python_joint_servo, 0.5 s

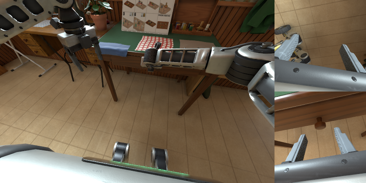R joints 86 9 -104 75 -136 68 86, 615 -16 736, 69 -7 -72, -8 -100 3, 60. L joints 90 56 -74 104 94 -106 -69, 430 260 866, 0 0 -100, 88 -48 0, 90. Torso joints 236. Base. Head 8 52. Camera 115 10 1102, 61 9 -79, 14 -99 0
right.servo_j([1.495, 0.154, -1.813, 1.317, -2.379, 1.182, 1.509])
right.gripper.move(0.060)
left.servo_j([1.573, 0.970, -1.291, 1.821, 1.640, -1.843, -1.206])
left.gripper.move(0.090)
torso.move(0.236)
base.move(0.000, 0.000, 0.000)
head.move(0.139, 0.906)

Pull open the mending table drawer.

right.servo_j([1.482, 0.162, -1.811, 1.305, -2.409, 1.155, 1.537])
head.move(0.137, 0.906)
